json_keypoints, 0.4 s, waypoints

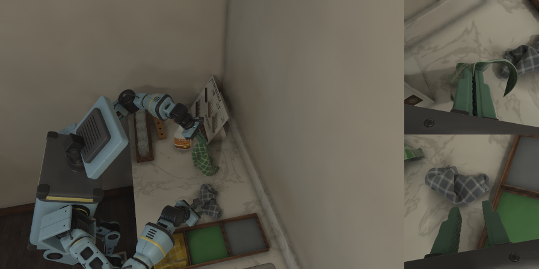R 579 -230 182, 58 42 -70, 51 -86 -9, 28. L 678 98 280, 53 -22 -82, -65 -72 -22, 2. Base. Camera 432 -929 1396, 16 68 -71, 98 -22 1
{"right": {"points": [509.9, -280.1, 266.6, 566.6, -209.1, 184.6, 591.2, -250.4, 180.1]}, "left": {"points": [614.8, 124.1, 378.1, 670.7, 89.7, 277.1, 685.0, 105.5, 282.0]}, "base": [0.0, 0.0, 0.000]}

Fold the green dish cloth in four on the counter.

{"right": {"points": [491.9, -276.5, 263.4, 545.1, -191.5, 192.7, 577.8, -230.7, 188.6]}, "left": {"points": [578.1, 114.1, 427.1, 629.0, 72.3, 326.2, 645.2, 82.3, 332.2]}, "base": [-0.1, 0.0, 0.000]}
